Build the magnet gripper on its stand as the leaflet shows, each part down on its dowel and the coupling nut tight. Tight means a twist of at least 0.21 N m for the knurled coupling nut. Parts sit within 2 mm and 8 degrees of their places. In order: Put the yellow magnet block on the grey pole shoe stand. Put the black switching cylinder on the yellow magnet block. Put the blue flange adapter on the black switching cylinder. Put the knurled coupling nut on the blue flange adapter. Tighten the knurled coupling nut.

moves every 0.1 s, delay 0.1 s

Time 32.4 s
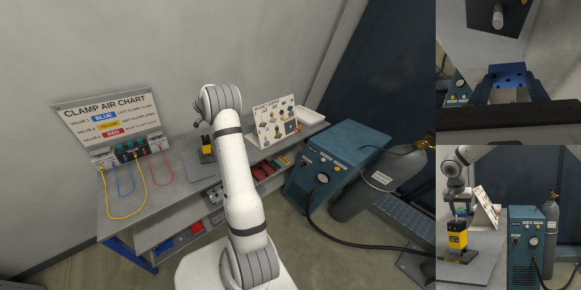C541 R501641438540588526447499585055e502549343

R479480483500518500500
R475479481499516500500
R476482483499511500500
R481487488500506500500
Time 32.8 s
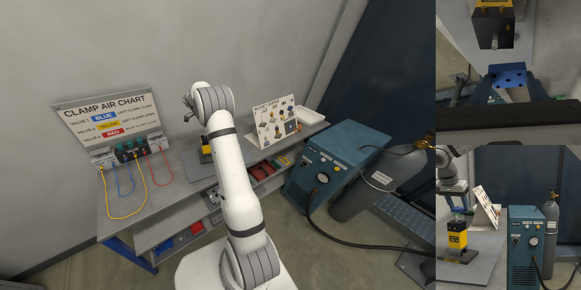C541 R492633431545588514470499595055e497549341

R490493494
hold
hold
hold
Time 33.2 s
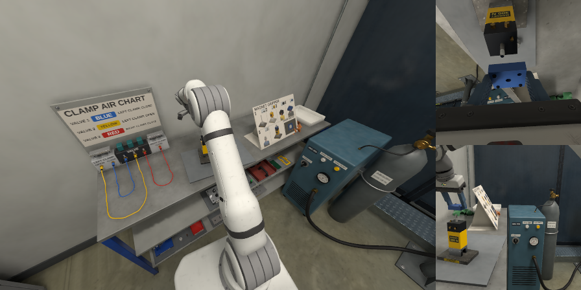C541 R487629427546588512475499597055e495548340

R493501496500501500500
R486503492
R486507492
R492509494
